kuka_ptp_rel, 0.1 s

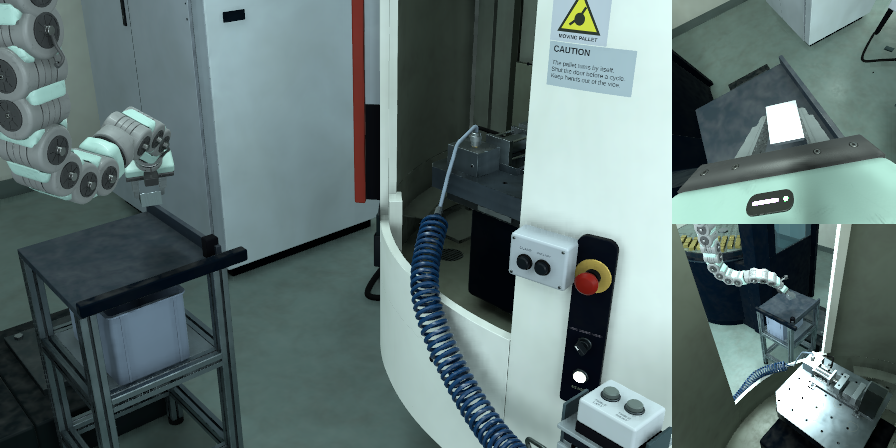R joints -31 0 -4 27 19 -26 -43, 458 394 911, 20 61 -76, 95 -31 0, 50. Torso joints 482. Base. Camera -270 -1333 1644, 55 72 -42, 79 -61 -2

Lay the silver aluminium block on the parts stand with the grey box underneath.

PTP_REL {A1 -1.64, A2 0.18, A3 0.07, A4 -0.94, A5 0.90, A6 0.83, A7 -2.13}
GRIP(39.8)
